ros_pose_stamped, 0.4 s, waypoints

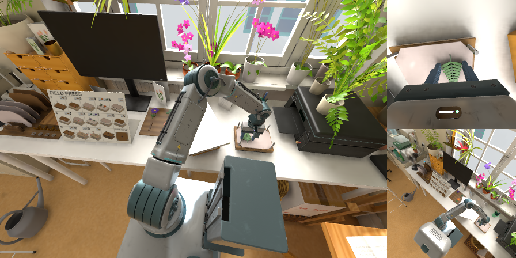R -288 -456 53, 0 0 -100, 100 5 0, 53. Base. Head -80 53. Camera -64 76 774, 10 -60 -80, -99 -17 0
pose: {position: {x: -0.2878, y: -0.4555, z: 0.0529}, orientation: {x: -0.688, y: -0.725, z: 0.001, w: 0.000}}
gripper: {position: 0.0529}
base: {forward: 0.0000, left: 0.0000, turn_left: 0.000}
head: {pan: -1.400, tilt: 0.919}

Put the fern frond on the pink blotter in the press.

pose: {position: {x: -0.2874, y: -0.4553, z: 0.0496}, orientation: {x: -0.688, y: -0.725, z: 0.001, w: 0.000}}
gripper: {position: 0.0679}
base: {forward: -0.0002, left: 0.0000, turn_left: 0.000}
